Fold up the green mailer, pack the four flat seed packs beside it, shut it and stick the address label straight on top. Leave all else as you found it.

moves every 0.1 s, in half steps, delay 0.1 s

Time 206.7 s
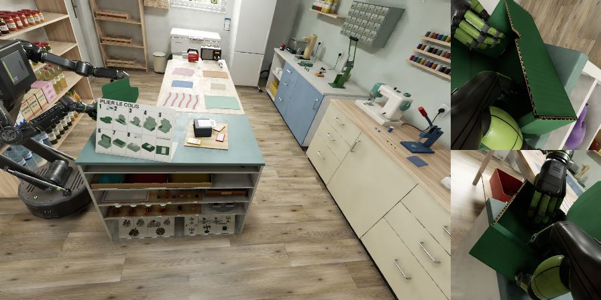C538 R314697551510597522542476587007t516538622i521560624m505560624r488561620l472560610e253680466 L335702599527596495530497595094t515509624i521402626m504398625r487397622l472398604e260653634

Lt500499500i502506501
R498496501t502525489i499487495m500493497r500499500l501495499
hold
hold
Lt499500500
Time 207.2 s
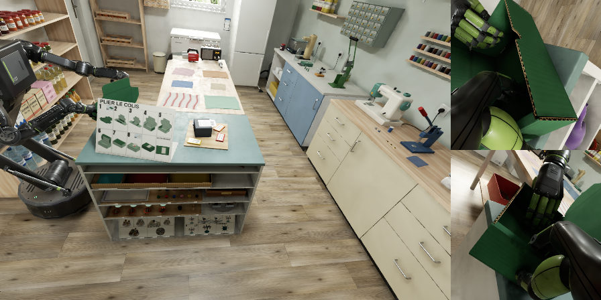C538 R314697551511596525541473587004t515538623i521558624m504557624r488559620l471559610e251681465 L335702599527596495530497595093t515508624i521402626m504398625r487397622l472398604e260653634

Li502507502
hold
R498496501497502500500 Lt500498500
R500496503493502504500 Lt501497500i502506501
R498498504488502505500 Lt501497501i502505501
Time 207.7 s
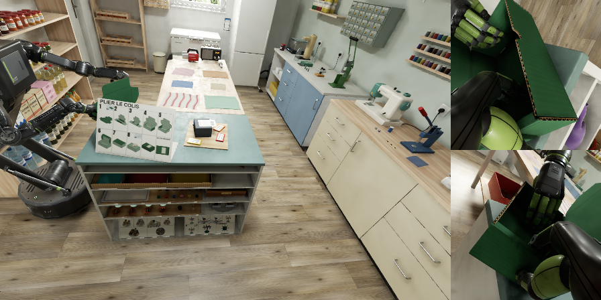C538 R314697551510597522542476588004t516539623i521558624m504557624r488559620l472559610e253680466 L335702599528596495530497595091t515506624i521403627m504398625r487397622l472398604e260653634

R500498506487500506500 Lt500501501i502504501
R500498506485500507500 Lt500503500i502503500
R501498504484502509500 Li502502501
R500500503482502507500 Lt500501500
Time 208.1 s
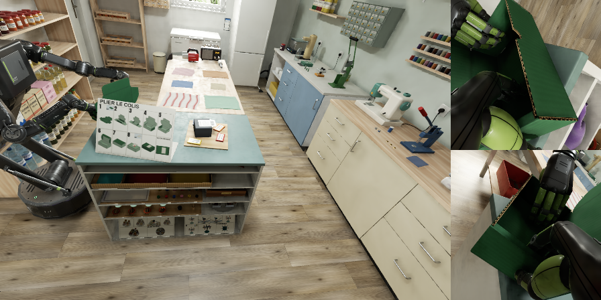C538 R314698552505599511543488590004t515538623i521557624m504557624r488559620l472557609e258678470 L335702599528596495530496595094t515509624i521402626m504398625r487397622l472398604e260653634

R500502503484500506500 Li502502501
R500502503487500506500
R500502503490502506500 Li502501500
hold
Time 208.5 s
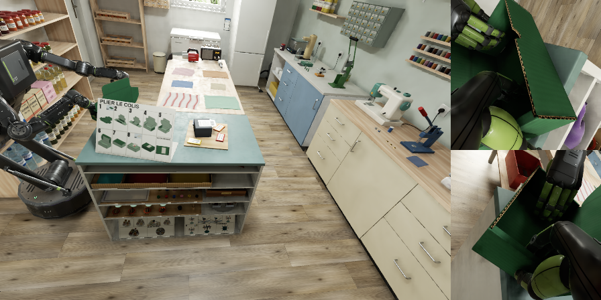C538 R314698552500600501543499590004t515538623i521557624m504557624r488559620l472556609e262676473 L335702599528596495530496595095t514510624i521402627m504398625r487397622l472398604e260653634

Lt501498501i502499500
hold
Li502497499
Lt501497501i502498499
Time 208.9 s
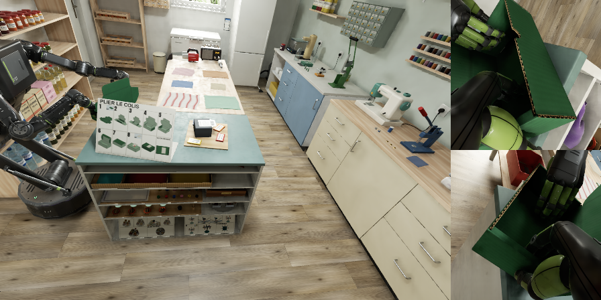C538 R314698552500600500544500590004t515538623i521557624m504557624r488559620l472556609e263676473 L335702599528596495530496595095t515509624i521401626m504398625r487397622l472398604e260653634

Li502497499
Li502496499
R498504501496500501500 Li502495499
R498506501493500504500 Li502495498
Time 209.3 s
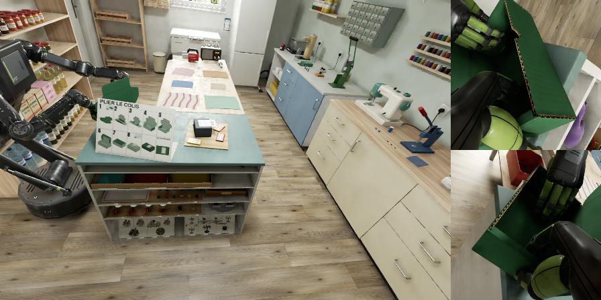C538 R314698552500600500544500590004t515538623i521557624m504557624r488559620l472556609e263676473 L335702599528596495530496595094t515508624i521401626m504398625r487397622l472398604e260653634

R500508500491500505500 Lt501499500i502495499
R499508498491500505500
R497510500490500503500 Lt501500500
R497512500490500503500
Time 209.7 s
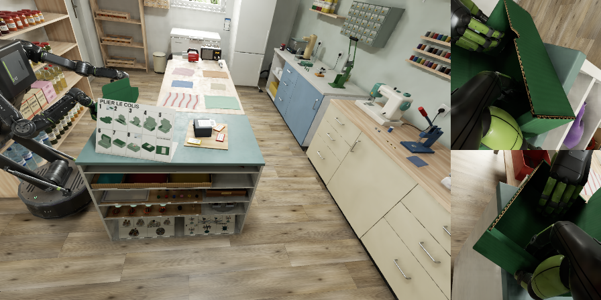C538 R314698552497600493544507590004t515538623i521557624m504557623r488559620l472555609e265674476 L335703599528596495530496595095t516507624i521397625m504398625r487397622l472398604e260653634

Ri499489496m500495499r500499500l501500500 Lt500501500
R497510497497500503500m500495498l500502500
Li502499500
Lt500499500i502500500
